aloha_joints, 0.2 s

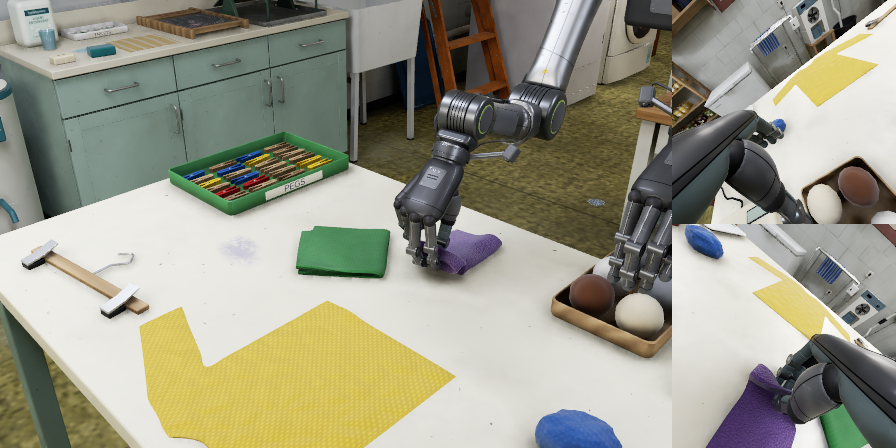R joints 31 0 81 0 -76 4, 735 -169 25, -5 0 -100, 99 9 -5, 10, tips 16 40 148, 28 67 150, 7 69 149, -11 48 69, -25 48 62. L joints 34 -1 100 -5 -96 9, 713 160 158, 0 0 -100, -100 0 0, 114, tips 18 13 147, 25 -124 148, 5 -125 149, -15 -125 145, -33 -123 122. Torso joints 882. Camera 1521 433 614, -60 -65 -47, -73 69 -2
[0.599, -0.022, 1.744, -0.085, -1.674, 0.153, 1.00, 0.018, 0.013, 0.147, 0.025, -0.124, 0.148, 0.005, -0.125, 0.149, -0.015, -0.125, 0.145, -0.033, -0.123, 0.122, 0.536, 0.006, 1.421, 0.006, -1.334, 0.076, 0.08, 0.016, 0.040, 0.148, 0.028, 0.067, 0.150, 0.007, 0.069, 0.149, -0.011, 0.048, 0.069, -0.025, 0.048, 0.062, 0.882]

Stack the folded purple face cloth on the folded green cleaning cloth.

[0.598, -0.022, 1.747, -0.085, -1.676, 0.153, 1.00, 0.018, 0.013, 0.147, 0.025, -0.124, 0.148, 0.005, -0.125, 0.149, -0.015, -0.125, 0.145, -0.033, -0.123, 0.122, 0.513, 0.009, 1.525, 0.001, -1.316, 0.070, 0.00, 0.018, 0.052, 0.145, 0.027, 0.060, 0.148, 0.007, 0.063, 0.147, -0.012, 0.049, 0.067, -0.025, 0.048, 0.062, 0.882]
